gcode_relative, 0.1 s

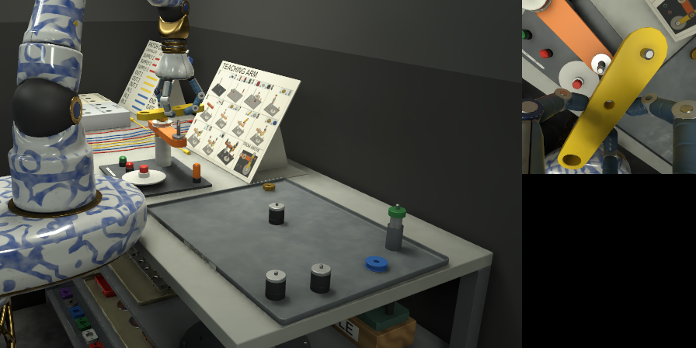R 394 275 193, 0 -1 -100, 29 -96 0, 43, tips 0 -34 136, 23 15 134, -23 15 134. Base. Camera -82 -987 499, 47 82 -32, 87 -49 3

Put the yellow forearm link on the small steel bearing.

G91 G1 X0.8 Y8.6 Z-1.8 A-0.2 B0.2 C-4.7 S28.0
